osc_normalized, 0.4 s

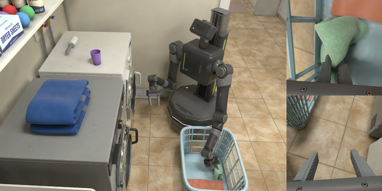R 440 -113 403, 35 51 -79, 90 -41 14, 60. L 336 493 66, -36 35 -87, 62 -61 -50, 9. Camera 1517 951 1751, -51 -57 -64, -74 67 0

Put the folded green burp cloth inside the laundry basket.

[0.000, 0.000, 0.000, 0.000, 0.000, 0.000, -0.09, 0.069, -0.164, -0.127, 0.000, 0.000, 0.000, 0.91]
